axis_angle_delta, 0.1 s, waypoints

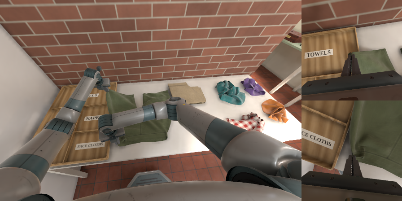R 392 181 844, 0 4 -100, 23 -97 -4, 3. L 805 280 920, 41 0 -91, 0 -100 0, 4. Base. Head -7 51. Camera 133 -6 1565, 63 -7 -78, -11 -99 0

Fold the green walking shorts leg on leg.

right position: 0.2 -2.9 5.5; rotation: 0.86 0.07 -0.51 5.7; gripper: 0.3
left position: 0.3 -4.6 7.5; rotation: -0.06 -1.00 0.00 3.6; gripper: 0.0
base: 0.1 0.0 0.0
